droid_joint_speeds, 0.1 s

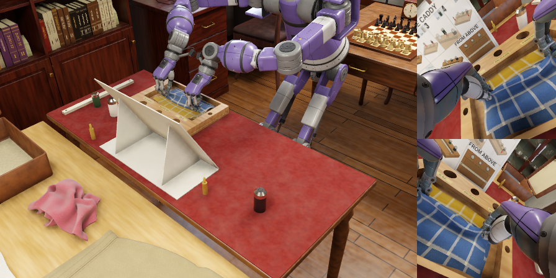R joints 114 61 -99 103 -128 52 -122, 580 -265 42, 0 0 -100, 100 0 0, 0, tips 16 42 123, 23 55 124, 6 55 124, -10 44 55. L joints 108 6 -90 81 42 -79 80, 583 -91 42, -1 0 -100, -100 0 1, 0, tips 14 -40 126, 24 -50 126, 6 -53 126, -10 -43 56. Torso joints 370. Base. Camera 1540 994 935, -55 -59 -59, -70 71 -5

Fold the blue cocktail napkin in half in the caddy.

[-0.04, -0.04, 0.00, -0.09, -0.01, -0.05, -0.02, 1.00, 0.000, 0.000, 0.000, 0.000, 0.000, 0.000, 0.000, 0.000, 0.000, 0.000, 0.000, 0.000, -0.03, -0.03, 0.00, -0.12, -0.01, 0.07, -0.05, 1.00, 0.000, 0.000, 0.000, 0.000, 0.000, 0.000, 0.000, 0.000, 0.000, 0.000, 0.000, 0.000, 0.000, 0.000, 0.000, 0.00]
